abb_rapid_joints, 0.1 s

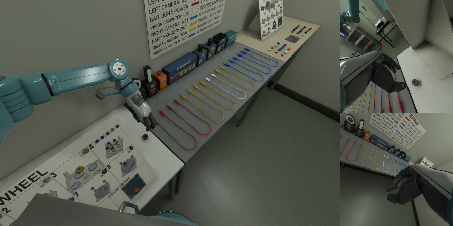R joints 40 57 5 99 71 -98 -11, 468 -439 343, 0 0 -100, 92 39 0, 34, tips 15 22 125, 24 72 125, 6 71 125. L joints 72 40 -85 79 113 -73 -88, 440 178 112, 0 0 -100, 47 88 0, 41, tips 15 -19 124, 23 -75 126, 6 -75 125. Torso joints 372. Base. Head 10 52. Camera 121 13 621, 60 11 -79, 18 -98 0
T_ROB_R: MoveAbsJ [39.6,56.6,5.2,99.4,71.1,-98.0,-11.2], vmax, fine, tool0;
T_ROB_R: g_MoveTo 34.5;
T_ROB_R: Set_thumb [15.2,22.0,124.6];
T_ROB_R: Set_index [24.2,71.7,125.5];
T_ROB_R: Set_middle [6.1,71.2,125.2];
T_ROB_L: MoveAbsJ [71.6,40.5,-85.0,79.3,112.6,-72.6,-88.5], vmax, fine, tool0;
T_ROB_L: g_MoveTo 41.2;
T_ROB_L: Set_thumb [15.1,-19.0,124.1];
T_ROB_L: Set_index [23.5,-75.1,125.7];
T_ROB_L: Set_middle [6.4,-75.3,125.1];
Set_torso [371.6];
Set_base [0.0,0.0,0.0];
Set_head [10.3,52.1];

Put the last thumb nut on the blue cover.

T_ROB_R: Set_thumb [15.4,22.1,124.3];
T_ROB_R: Set_index [23.8,71.6,125.2];
T_ROB_R: Set_middle [6.2,71.0,125.2];
T_ROB_L: MoveAbsJ [70.3,40.9,-85.0,79.4,112.1,-70.7,-87.7], vmax, fine, tool0;
T_ROB_L: g_MoveTo 40.0;
T_ROB_L: Set_thumb [15.2,-19.3,124.1];
T_ROB_L: Set_index [23.5,-73.1,125.7];
T_ROB_L: Set_middle [6.3,-74.6,125.1];
Set_base [-0.1,-0.1,0.0];
